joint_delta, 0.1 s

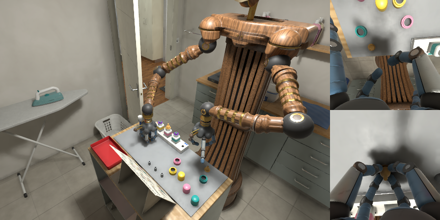R joints 66 55 -109 97 -128 78 3, 590 -311 29, 0 1 -100, -79 -62 0, 25, tips 0 -22 179, 23 0 179, 0 22 180, -22 0 179. L joints 40 79 -115 125 -114 76 42, 478 94 193, 0 0 -100, 66 -75 0, 26, tips 0 22 163, 144 0 160, 0 -23 163, -146 0 157. Torso joints 564. Base. Camera 1236 554 1058, -56 -60 -57, -74 67 2

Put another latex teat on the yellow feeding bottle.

R509510504526507516508485t500504498i493500497m499494497r508500496 L500501501501501501500501t500500500i503500497m500500500r500500501 B500500500
